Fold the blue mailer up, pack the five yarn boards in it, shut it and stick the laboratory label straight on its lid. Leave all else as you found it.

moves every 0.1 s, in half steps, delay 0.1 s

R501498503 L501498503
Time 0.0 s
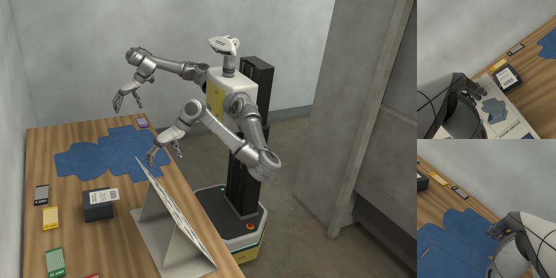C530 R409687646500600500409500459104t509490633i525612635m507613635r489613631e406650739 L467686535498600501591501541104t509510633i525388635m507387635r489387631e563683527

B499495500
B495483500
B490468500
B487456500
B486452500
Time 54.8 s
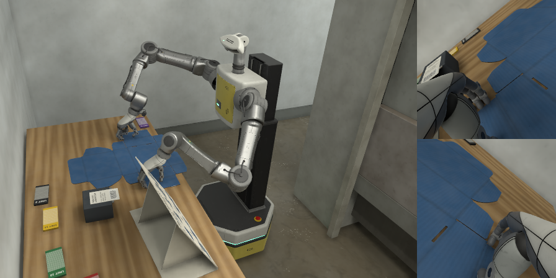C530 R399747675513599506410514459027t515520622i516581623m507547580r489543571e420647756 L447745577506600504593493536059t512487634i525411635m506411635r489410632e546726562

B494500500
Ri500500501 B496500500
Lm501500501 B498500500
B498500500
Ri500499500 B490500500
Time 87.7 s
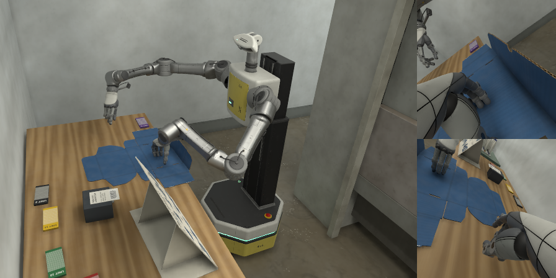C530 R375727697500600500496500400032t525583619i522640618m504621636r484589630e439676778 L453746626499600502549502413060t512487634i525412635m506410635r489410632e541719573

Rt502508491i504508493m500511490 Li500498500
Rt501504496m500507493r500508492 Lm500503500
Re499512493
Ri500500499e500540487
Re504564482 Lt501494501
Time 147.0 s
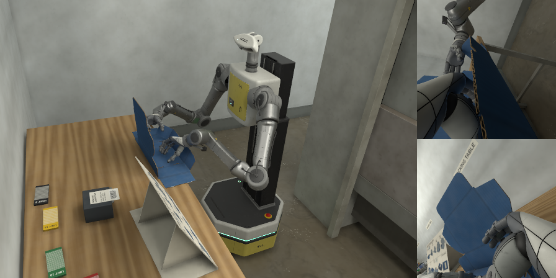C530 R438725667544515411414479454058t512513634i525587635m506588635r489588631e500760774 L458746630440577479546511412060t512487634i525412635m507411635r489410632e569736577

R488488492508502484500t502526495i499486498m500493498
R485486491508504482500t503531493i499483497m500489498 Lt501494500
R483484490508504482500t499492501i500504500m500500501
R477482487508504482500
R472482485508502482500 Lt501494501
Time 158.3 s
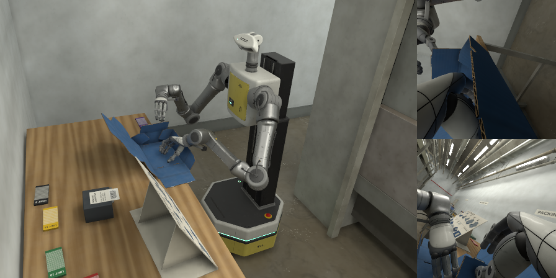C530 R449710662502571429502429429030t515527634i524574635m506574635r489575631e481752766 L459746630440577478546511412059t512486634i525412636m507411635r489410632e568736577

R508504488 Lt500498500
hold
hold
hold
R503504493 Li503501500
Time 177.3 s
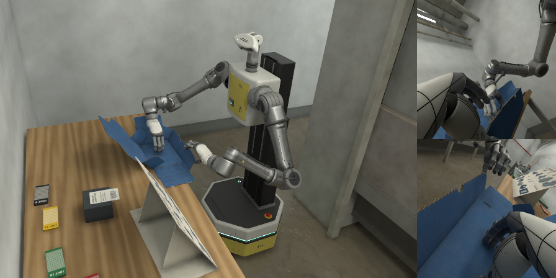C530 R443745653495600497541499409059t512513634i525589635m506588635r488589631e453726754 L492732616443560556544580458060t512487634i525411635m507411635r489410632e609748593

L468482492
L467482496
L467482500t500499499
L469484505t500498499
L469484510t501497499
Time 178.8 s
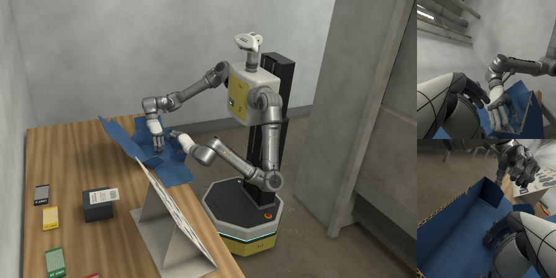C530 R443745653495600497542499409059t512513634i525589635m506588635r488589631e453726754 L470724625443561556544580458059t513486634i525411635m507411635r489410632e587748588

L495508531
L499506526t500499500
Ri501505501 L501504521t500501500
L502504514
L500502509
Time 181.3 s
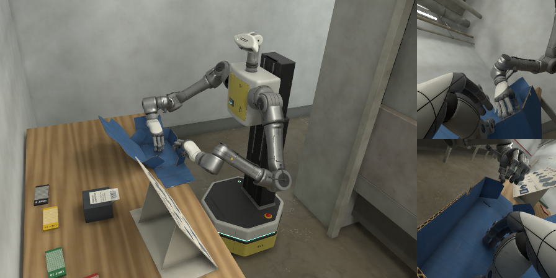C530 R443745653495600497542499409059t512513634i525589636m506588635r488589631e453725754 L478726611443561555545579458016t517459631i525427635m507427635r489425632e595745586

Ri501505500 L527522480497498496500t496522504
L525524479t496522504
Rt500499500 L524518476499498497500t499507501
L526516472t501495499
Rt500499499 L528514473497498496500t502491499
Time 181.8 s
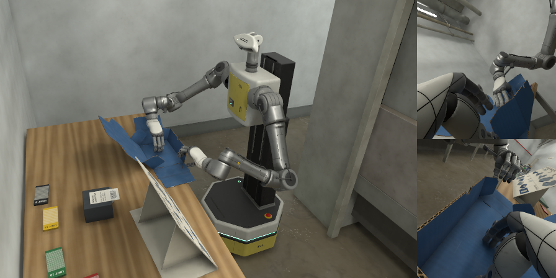C530 R443745653495600497541499409059t512513634i525589635m506588635r488589631e453725754 L486731604443563552547577458039t513482635i525427635m507426635r489425632e603744586

L527514471497498496500t501492499
Rt500499500 L526512468497498496500
Rt500499500 L525512465495498496500
Ri500504500 L525512465495496496500
L524512467497496496500
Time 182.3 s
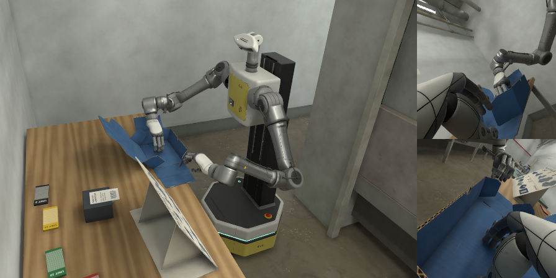C530 R443745653496600496541499409059t512513633i525589635m506588635r488589631e453726754 L493735595444567549550575457030t515473634i525427635m507426635r489425632e609742586

L524512467497496496500
Rt500499501 L523514469495498496500
L521518474497498496500
R501516503i500504501 L516526479499498497500
L512534484499498497500
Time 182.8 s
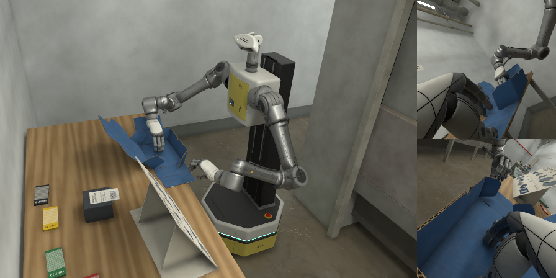C530 R443745653495600497541499409059t512513634i525589635m506588635r488589631e453726754 L499739587444569546554572457030t515473634i525427635m507426635r489425632e614740586

L507538490
L499534497
Ri500505501 L493524506
L487514509
L483506512
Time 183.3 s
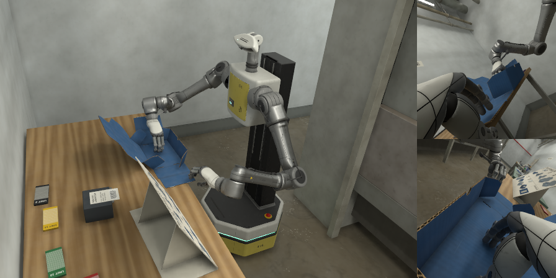C530 R443745653495600497542499409059t512513634i525588636m506588635r488589631e453726754 L499748585444570546555572457030t515473634i525427635m507426635r489425632e614743589

L488502507
hold
Rt500499500i500505500
hold
L499498502
L496498505
Rt500500501 L489500508
Rt500500501 L483500512
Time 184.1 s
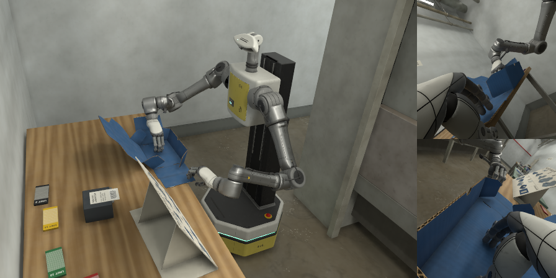C530 R443745653496600496542499409059t512513634i525588636m506588635r488589631e453726754 L497748587445570545555572457030t515473634i525427635m507426635r489425632e612743589

Rt500499500 L480498515
Rt500500499 L480496515
L481496513
L487498509
L490498507
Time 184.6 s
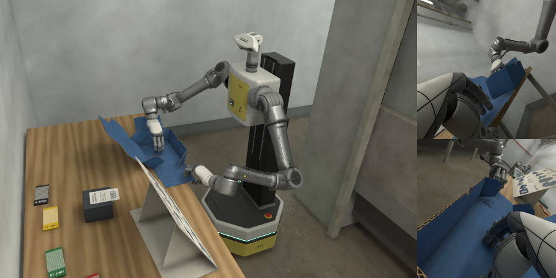C530 R443745653496600496542499409059t512513634i525589635m506588635r488589631e453726754 L492748590445570546555572457030t515473634i525427635m507426635r489425632e609744589

L494492504
L496482503
L499472502
Rt500500501i501505500 L502466501
L499464502
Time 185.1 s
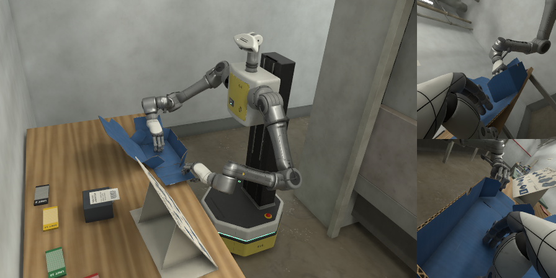C530 R443745653496600496542498409059t512513633i525589635m506588635r488589631e453726754 L491745591445570545555572457030t515473634i525427635m507426635r489425632e608744588

L497466501500502500500
L495466502
L494466504t500499500
L494466508
L493466510
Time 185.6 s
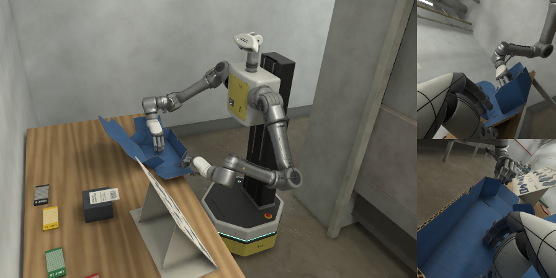C530 R443745653495600497541499409059t512513634i525589635m506588635r488589631e453725754 L490736591445570546554571456030t515473634i525427635m507426635r489425632e607741584

L490466511
L490466511
Ri500504501 L490468513t500498499e492486483
L489468515t501497499
L487470518
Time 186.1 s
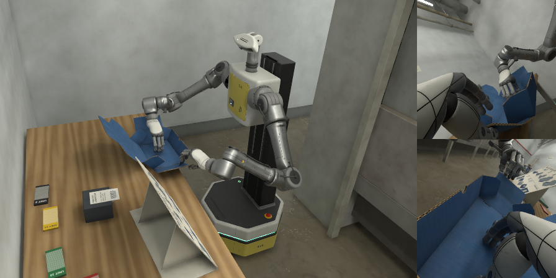C530 R443745653495600497541499409059t512513634i525589635m506588635r488589631e453725754 L488728593445570546554571456031t515474634i525427635m507426635r489425632e605738580

L486472520
Ri500505500 L485474517
L484474519
L484474521
Rt500500499 L485474522
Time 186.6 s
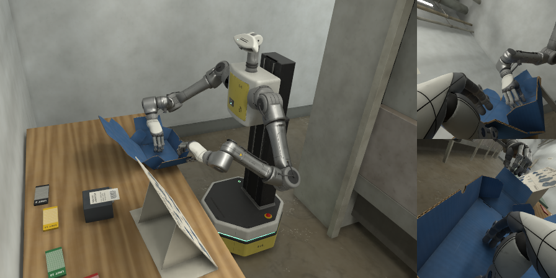C530 R443745653495600497541499409059t512513634i525589635m506588635r488589631e453725754 L484721598445570546554571456030t515473634i525427635m507426635r489425632e602736577

L485476524
L485478524
L485480522t500497500
L486482520
L488488516
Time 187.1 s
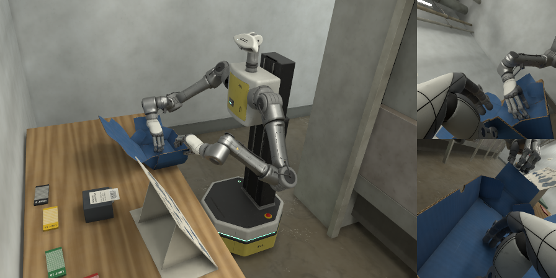C530 R443745653496600496542498409060t512513633i525589635m506588635r488589631e453726754 L480715603445570546555571456030t515472634i525427635m507426635r489425632e597734575

Rt500501501 L492492512
hold
L498498504
Lt500499500
hold
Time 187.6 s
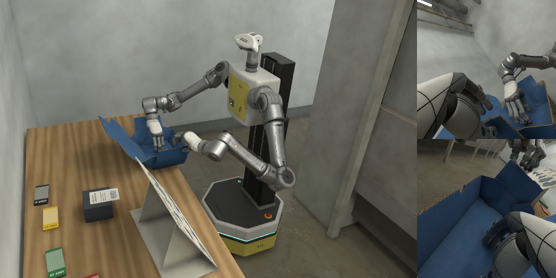C530 R443745653495600497542499409059t512513634i525589635m506588635r488589631e453726754 L479713605445570546554572456029t515471634i525427635m507426635r489425632e595734574

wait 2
Ri500504501 L494496508t500499500
L491492515
L486488525
L484486530t500499500
L480486533499498502500
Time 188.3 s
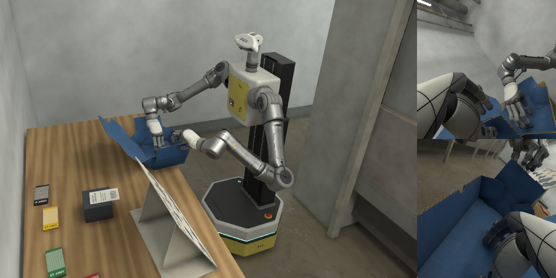C530 R443745653496600496542499409059t512513634i525589636m506588635r488589631e453726754 L477711609445570546554571456030t515472634i525427635m507426635r489425632e593734574

L479488535
L482494534
L485498533
L484498534t500498499
Ri501504500 L482498534
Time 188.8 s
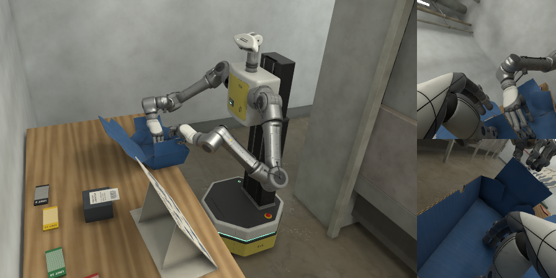C530 R443745653496600496542498409059t512513634i525589636m506588635r488589631e453726754 L472710616444570545554572456029t515472635i525427635m507426635r489425632e587735574

L482500534
L484500534
Ri500504500 L484500534t500499500
L481500535
L481506535
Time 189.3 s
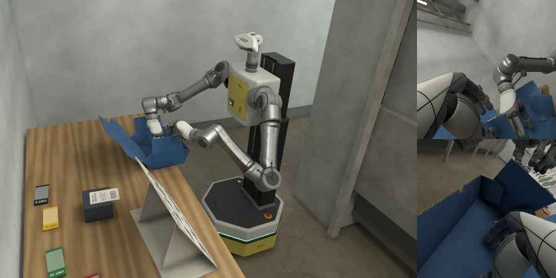C530 R443745653495600497541499409059t512513634i525589635m506588635r488589631e453726754 L467710626444570545554572456030t515473634i525427635m507426635r489425632e581737577

L484510534
L486512531
L485512526
L488510521t500497500
L492508516
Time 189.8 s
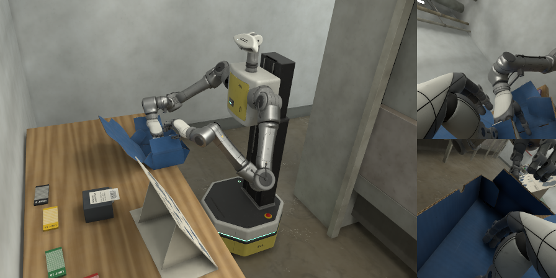C530 R443745653495600497541499409059t512513634i525589635m506588635r488589631e453725754 L464712633444570545554572456030t515473634i525427635m507426635r489425632e575741581

Ri500503500 L496506509
L497502505
hold
L499500502
L500500500t500501499i500499500m500499500r500499500
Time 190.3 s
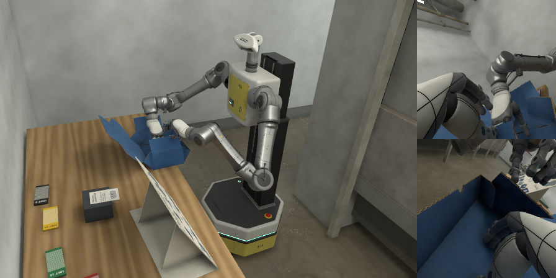C530 R443745653495600497541499409059t512513634i525589635m506588635r488589631e453725754 L463713635444570545554572456029t515471634i525427635m507426635r489425632e574743582

L503490495t499505499i500495500m500496500r500496500e499498497
Rt500499500 L507480486t498510499i500492500m500492500r500492500e498490490
Ri500502501 L511472476t498515500i500490500m500490500r500490500
L514470469t497518500i500489500m500489500r500489500
L518474466t497519499i500489500m500489500r500490500
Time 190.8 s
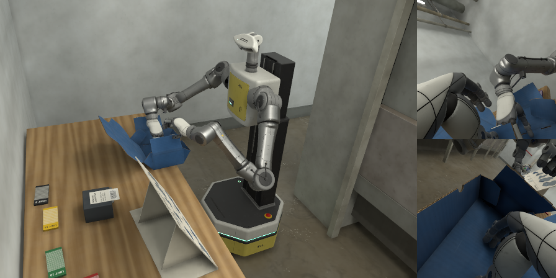C530 R443745653495600497542499409059t512513634i525589635m506588635r488589631e453725754 L465708631444570545554572456049t513482633i525417635m507417635r489416632e574741580

L518482466t498516499i500491500m500492500r500492500
L519494465t498510499i500495500m500495500
L520502461t499504500
L521506459t500500501
L520508461t500497501e530490492
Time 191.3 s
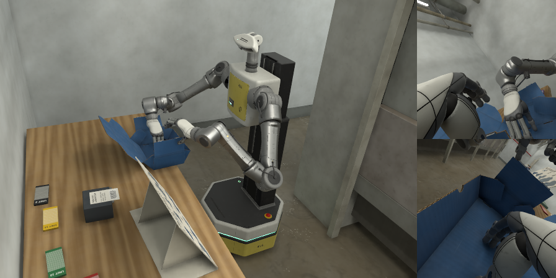C530 R443745653496600496542499409059t512513634i525589635m506588635r488589631e453726754 L470706621444570545554572456079t510501633i525406636m507406635r489406632e581735574

Rt500501500 L520508463t501495501e527494495
L520510463t501494500e526494497
L520512463t501494500e527494499
L520516463t501495500e526496501
L517522464e524500505
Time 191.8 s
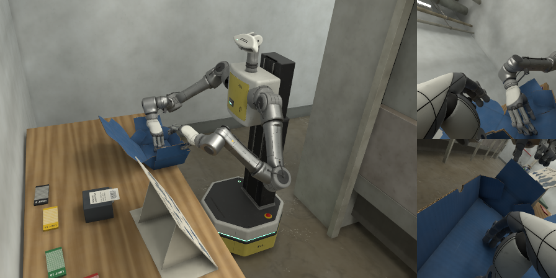C530 R443745653496600496542499409059t512513634i525589635m506588635r488589631e453726754 L475709611444569545554572456072t511494633i525406636m507406635r489406632e590733573

L516528466
L517528468
L517528468501502498500
L516524466501504498500
L516518466500508500500
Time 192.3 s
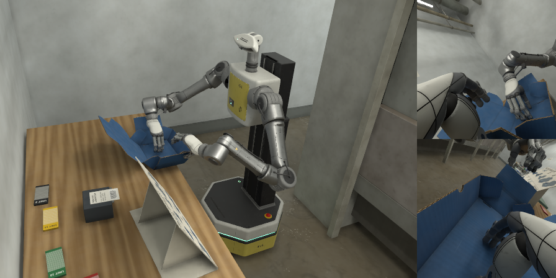C530 R443745653496600496542499409059t512513634i525589635m506588635r488589631e453726754 L480716601444569546554572456070t512492634i525406636m507406635r489406632e597734575

L517512464501512503500
L516510461503516504500
L517510459504516502500
L514510460504516502500
L512510464504518502500
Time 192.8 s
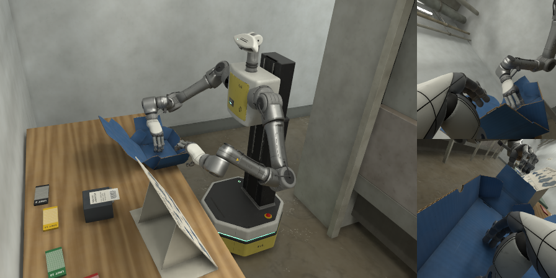C530 R443745653496600496542499409059t512513634i525589635m506588635r488589631e453726754 L484719592448567553547574453070t512492634i525406636m507406635r489406632e596734575

L508510468503518504500
L504512473504516502500
L498514475504516502500
L495520478504516502500
L490522480504516502500
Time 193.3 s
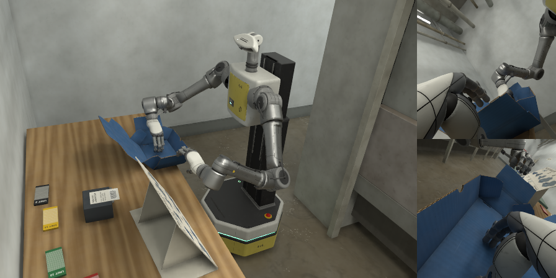C530 R443745653496600496542498409059t512513634i525589636m506588635r488589631e453726754 L486723583455563564536578449070t512492634i525406636m507406635r489406632e589734574

L486526482504516502500
L484526488504516502500
L483528499500514500500
L483528508498510499500
L485524513498506499500
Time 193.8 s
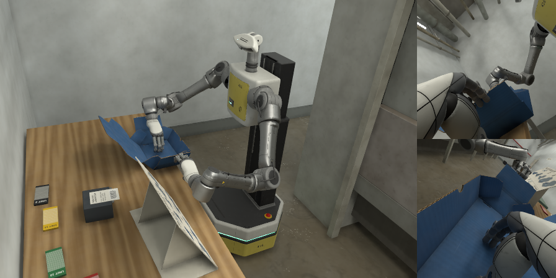C530 R443745653496600496542499409059t512513634i525589636m506588635r488589631e453726754 L483730580463560571528580447070t512492634i525406636m507406635r489406632e578733573

Rt500502501i501503500 L490518513500504500500
L494508508
L498502504
L499500502498500499500
Rt500501500i500502500
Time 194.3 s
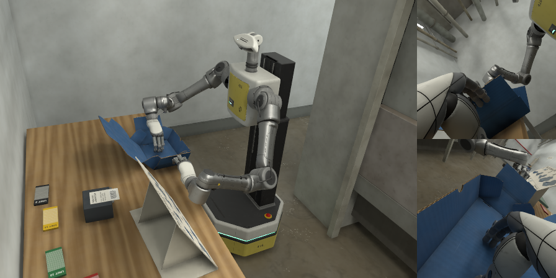C530 R443745653495600497541499409059t512513635i525589635m506588635r488589631e453725754 L481733582465560572526580446070t512492634i525406636m507406635r489406632e574734574

R499498502t500499500i500504500m500502500r500502500
R499486502498504495500t499494500i500508500m500506500r500506500
R499470502496508489500t498490499i500512500m500509500r500509500
R501446507493514486500t498489499m500510500r500510500
R501428507492518483500t498489499i500508500m500511500r500510500
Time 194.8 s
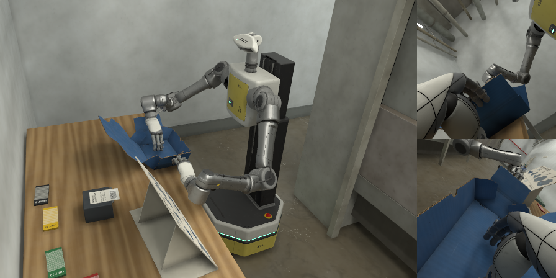C530 R442741653500600496537496407075t511506634i525600635m506596635r488597631e452725754 L481733582465561572527580446070t512492634i525406636m507406635r489406632e574734574

R497434505491520481500t498489500i500507500m500511500r500510500
R496450503490520478500t498490500i499506501m500511500r500511500
R496462505490520478500t499493499i500506500m500508500
R494466504490520478500i500504499
R494470504490520478500
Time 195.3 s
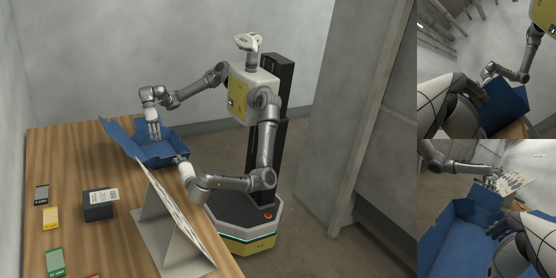C530 R442728654515598488520485403104t509491633i525610636m507611636r488612631e452723756 L481733582465561572527580446070t512492634i525406636m507406635r489406632e575734574

R491474505490520478500r500501500
R491476505490520478500
R491478505490520478500
R491482505491520481500
R491484505491520481500
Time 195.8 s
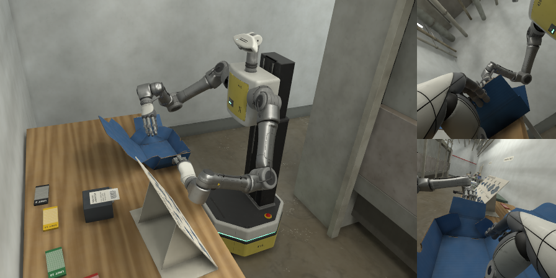C530 R440720654532591474496474404104t509490633i525608636m507613636r488613631e454726758 L481733582465561572527580446070t512492634i525406636m507406635r489406632e575734574

R494488504490520478500
R493492506490520478500
R493494506490520480500
R495494506491520481500e524530500
R496494505492520479500e525530498
